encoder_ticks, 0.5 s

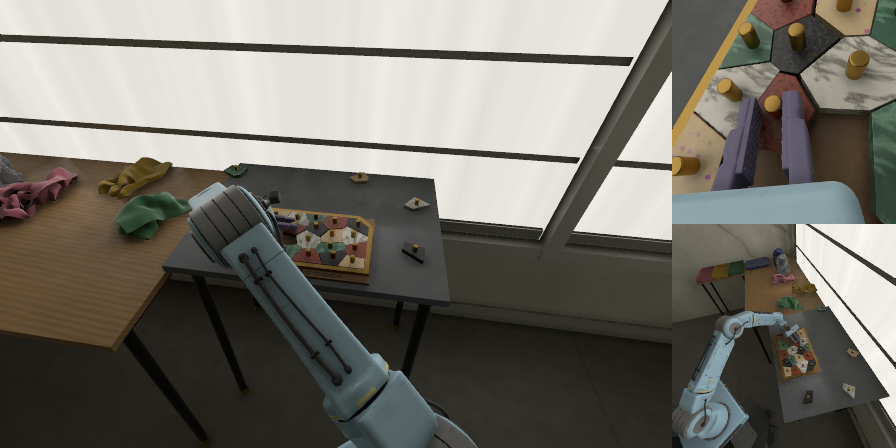R joints -20 60 -18 72 -74 92 -81, 669 -53 875, -10 -89 -44, -99 11 0, 18. Torso joints 448. Base. Head -27 40. Camera 16 146 1446, 68 -35 -64, -45 -89 0
1819,2729,1842,2863,1203,3097,1127,18,448,0,0,2048,1742,2503

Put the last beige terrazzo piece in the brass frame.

1813,2703,1834,2873,1201,3107,1108,21,448,0,0,2048,1742,2503
